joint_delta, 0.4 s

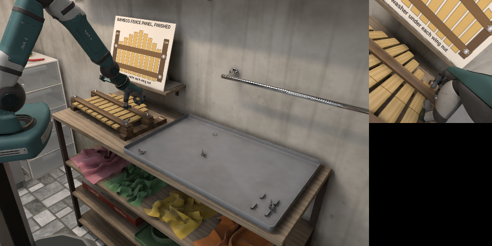R joints -30 23 127 -6 0, 478 257 103, -1 0 -100, 87 49 -1, 20, tips 16 22 107, 17 72 108, 6 44 74. Torso joints 618. Base. Camera 399 -974 650, 22 86 -46, 97 -25 0

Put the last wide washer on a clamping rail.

R622574393527494501t500500500i500500500m500500500 B500500500
